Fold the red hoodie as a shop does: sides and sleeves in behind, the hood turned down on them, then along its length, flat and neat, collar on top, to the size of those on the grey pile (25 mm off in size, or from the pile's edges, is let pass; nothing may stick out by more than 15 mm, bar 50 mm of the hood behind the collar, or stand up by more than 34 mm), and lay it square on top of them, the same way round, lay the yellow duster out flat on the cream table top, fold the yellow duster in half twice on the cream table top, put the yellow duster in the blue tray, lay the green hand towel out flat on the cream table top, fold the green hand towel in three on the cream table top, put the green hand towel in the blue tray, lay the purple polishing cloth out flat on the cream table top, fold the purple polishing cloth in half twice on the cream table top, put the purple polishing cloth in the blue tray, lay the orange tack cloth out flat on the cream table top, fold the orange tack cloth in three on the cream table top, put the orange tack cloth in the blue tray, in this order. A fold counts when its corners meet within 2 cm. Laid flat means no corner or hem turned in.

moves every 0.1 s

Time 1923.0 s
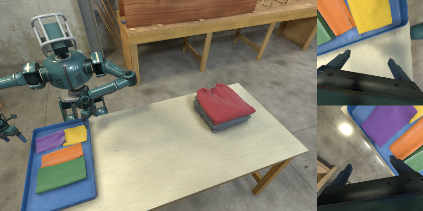C544 R280749425509600500599491492109e221689477 L388749465498600493526508596110e456685502

R478494506500496500500 L516494516500517500500
R478493506500496500500 L516494516500517500500e516494522
R478493507500496500500 L517493516500517500500
R477493507500496501500 L517493516500517500500
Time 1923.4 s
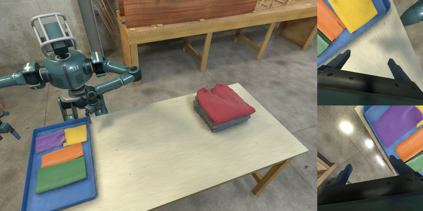C544 R270746427509600500600491498109e217691485 L396746472496600493551508586110e463683512

R477493506500495501500 L517494516500517500500
R478494505500495500500e496510515 L517493516500517500500
R479493505500496500500 L517493516500517500500
R480493505501496500500 L515493515500516500500
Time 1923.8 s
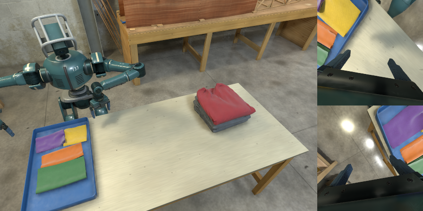C544 R260743430509600500599491505109e214695492 L403743479494600494571509570110e469684524

R488496503 L509495509500510499500
R496499501
hold
L500501500
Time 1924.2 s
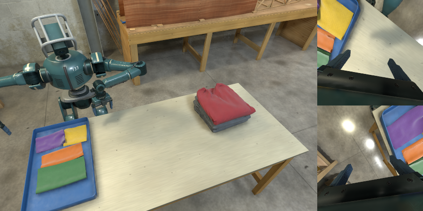C544 R256742430509600501599491507109e214696494 L405742482494600494577508563110e470684528

hold
hold
hold
hold
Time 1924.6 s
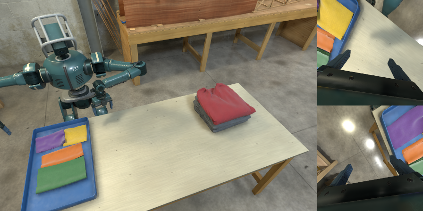C544 R256742430509600501599491507109e214696494 L405742482494600494577508563110e470684528

hold
hold
hold
hold
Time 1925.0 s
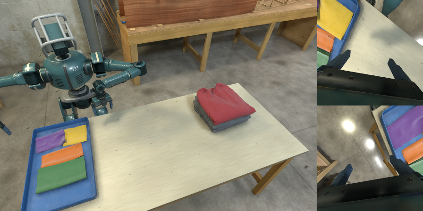C544 R256742430509600501599491507109e214696494 L405742482494600495577508563110e470684528

done
